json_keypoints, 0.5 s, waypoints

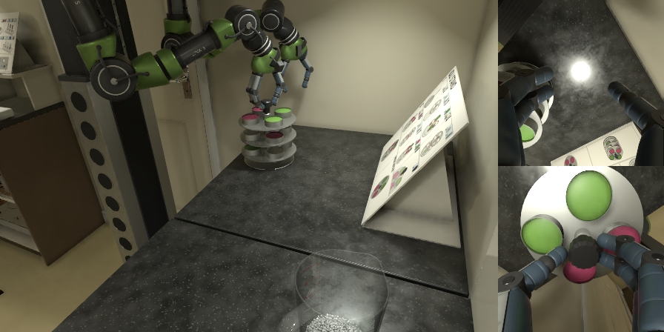R 392 108 1047, -1 -2 -100, -55 -84 3, 33, tips 0 -24 145, 12 26 147, -12 26 146. L 411 300 1045, 0 0 -100, 71 70 0, 60, tips 0 39 145, 12 -38 146, -12 -38 147. Base. Camera 771 -762 1353, -41 78 -48, 90 43 -7
{"right": {"points": [393.5, 111.0, 1167.4, 406.1, 130.1, 1046.8, 377.3, 86.2, 1048.2], "thumb": [0.0, -23.6, 145.2], "index": [11.5, 26.2, 146.6], "middle": [-11.5, 25.9, 146.4]}, "left": {"points": [410.5, 299.6, 1165.2, 439.2, 327.8, 1045.2, 382.0, 271.4, 1045.1], "thumb": [0.0, 39.4, 145.2], "index": [11.5, -38.0, 146.4], "middle": [-11.5, -38.1, 146.7]}, "base": [0.0, 0.0, 0.000]}

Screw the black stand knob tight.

{"right": {"points": [392.2, 109.2, 1167.5, 407.4, 134.0, 1047.0, 374.8, 81.4, 1048.0], "thumb": [0.0, -30.1, 145.2], "index": [11.5, 29.1, 146.6], "middle": [-11.5, 29.5, 146.5]}, "left": {"points": [410.1, 299.5, 1165.4, 439.1, 328.1, 1045.4, 381.5, 271.2, 1045.3], "thumb": [0.0, 38.8, 145.2], "index": [11.5, -38.3, 146.4], "middle": [-11.5, -38.9, 146.7]}, "base": [0.1, 0.1, 0.000]}
